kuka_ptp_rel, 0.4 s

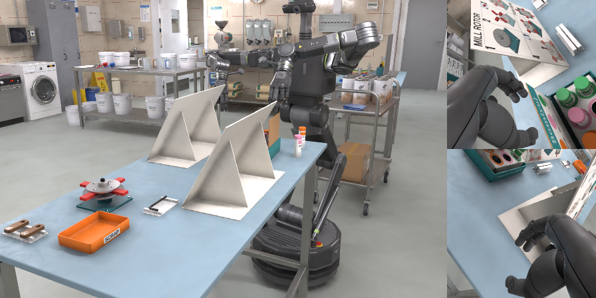R joints 83 80 -87 134 -106 52 -161, 359 -233 991, 0 1 -100, 78 63 0, 45, tips 15 17 124, 24 78 125, 6 77 125, -10 40 66, -22 39 60. L joints 120 37 -117 107 71 -73 91, 518 173 1074, 1 0 -100, -95 -32 0, 46, tips 15 -16 124, 23 -77 125, 6 -78 126, -10 -40 66, -21 -39 60. Torso joints 331. Base. Camera 1825 1023 1380, -72 -62 -30, -65 76 -1

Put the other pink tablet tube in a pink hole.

R: PTP_REL {A1 -0.10, A2 -0.03, A3 -0.08, A4 -0.05, A5 -0.12, A6 -0.10, A7 0.01}
R: GRIP(45.6)
L: PTP_REL {A1 2.10, A2 10.54, A3 -3.45, A4 10.48, A5 -4.43, A6 0.09, A7 0.62}
